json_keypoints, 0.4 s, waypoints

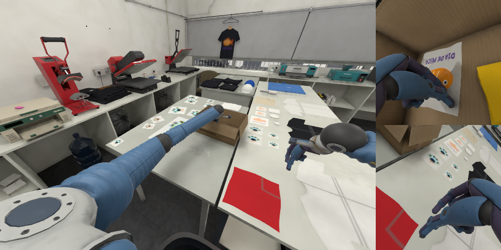R 619 -161 202, -9 9 -99, 99 9 -8, 17, tips 17 18 144, 15 67 142, 6 33 80, -9 31 70. L 986 287 22, -6 -3 -100, -87 -50 7, 2, tips 16 -28 144, 15 -54 142, 6 -35 80, -9 -32 70. Camera 81 42 648, 73 41 -54, 49 -87 -1
{"right": {"points": [630.4, -171.5, 320.9, 601.1, -162.6, 203.4, 637.5, -159.4, 200.3], "thumb": [16.8, 18.4, 144.5], "index": [15.1, 66.8, 142.1], "middle": [6.3, 33.4, 80.3], "ring": [-8.7, 31.1, 70.4]}, "left": {"points": [993.3, 290.7, 141.2, 976.5, 281.8, 22.2, 995.4, 292.6, 20.8], "thumb": [16.0, -27.8, 144.2], "index": [14.9, -54.1, 141.8], "middle": [6.4, -35.4, 79.7], "ring": [-8.9, -31.7, 69.9]}}

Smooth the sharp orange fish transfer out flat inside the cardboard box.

{"right": {"points": [630.0, -171.7, 321.1, 600.1, -163.0, 203.7, 638.2, -159.6, 200.5], "thumb": [15.0, 15.7, 143.9], "index": [15.0, 66.7, 142.7], "middle": [6.6, 34.7, 80.8], "ring": [-8.7, 31.1, 70.5]}, "left": {"points": [993.2, 290.9, 143.5, 975.6, 281.5, 24.6, 996.4, 293.4, 23.0], "thumb": [13.0, -22.4, 143.2], "index": [14.4, -55.8, 142.4], "middle": [6.4, -34.7, 80.1], "ring": [-8.9, -31.7, 70.1]}}
